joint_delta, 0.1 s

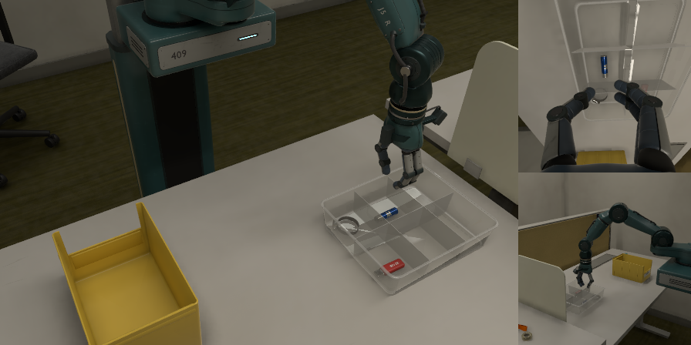R joints -21 -3 54 91 0 35 24, 531 203 114, 1 0 -100, 100 0 1, 25, tips 0 -20 122, 10 19 123, -10 19 123. Torso joints 685. Camera 1018 -356 707, -67 38 -64, 50 87 -1

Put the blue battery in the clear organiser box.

R500500480501500523500501t500500500i500499500m500501500
